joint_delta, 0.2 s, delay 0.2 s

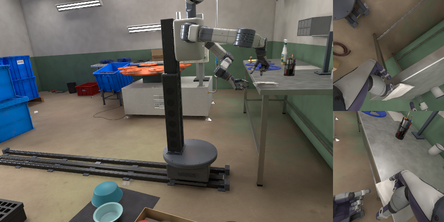R joints 80 25 -94 96 80 -56 33, 498 31 886, -33 1 -94, 68 69 -23, 70, tips 15 -12 123, 15 102 125, 6 44 74, -10 40 67, -21 39 60. L joints 46 27 -104 118 -14 -93 -76, 439 62 802, 100 0 0, 0 3 100, 2, tips 15 -34 124, 16 -60 126, 6 -44 74, -10 -40 66, -21 -39 59. Torso joints 687. Base. Camera 302 -1618 1146, -27 91 -30, 96 26 -7

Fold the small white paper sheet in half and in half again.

R454482483477482524465501t500500500i500504499m500501501r500500499l500500500 L500500500500500500500501t500500500i500500500m500501499r500500500l500500500 B500500500
